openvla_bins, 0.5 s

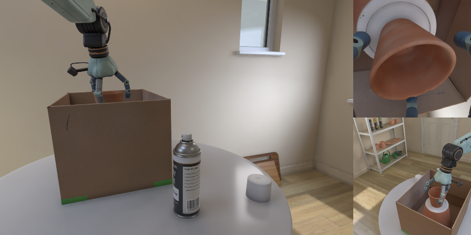R -236 -67 744, 3 85 52, 6 -52 85, 114, tips 0 -65 147, 56 32 147, -56 32 147. Camera 337, 0 -98 -21

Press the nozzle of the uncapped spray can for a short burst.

128 109 123 128 128 128 206 128 128 128 128 128 128 128 128 128
